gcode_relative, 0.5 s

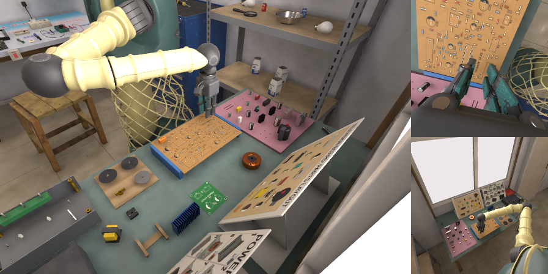R 470 -440 86, -1 0 -100, -84 55 0, 26. Base. Camera 644 -1177 629, -18 71 -68, 97 24 0

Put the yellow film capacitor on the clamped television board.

G91 G1 X70.8 Y86.0 Z0.2 A0.1 B0.1 C0.0 S29.6
